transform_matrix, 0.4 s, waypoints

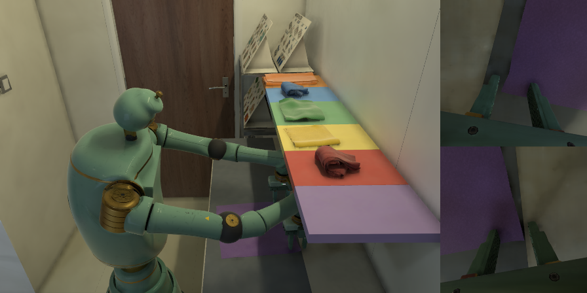R 635 -129 872, -1 0 -100, 100 1 -1, 40. L 633 126 871, -1 0 -100, -100 0 1, 40. Base. Camera 327 -963 1767, 4 87 -49, 100 -7 -3
right matrix: -0.005 1.000 -0.012 0.635 1.000 0.005 -0.004 -0.129 -0.004 -0.012 -1.000 0.872; gripper: 0.040
left matrix: 0.002 -1.000 -0.010 0.633 -1.000 -0.002 -0.003 0.126 0.003 0.010 -1.000 0.871; gripper: 0.040
base: 0.000 0.000 0.000

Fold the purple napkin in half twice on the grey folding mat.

right matrix: -0.005 1.000 -0.010 0.635 1.000 0.005 -0.004 -0.130 -0.004 -0.010 -1.000 0.866
left matrix: 0.002 -1.000 -0.010 0.633 -1.000 -0.002 -0.003 0.126 0.003 0.010 -1.000 0.865
base: 0.000 0.000 0.001
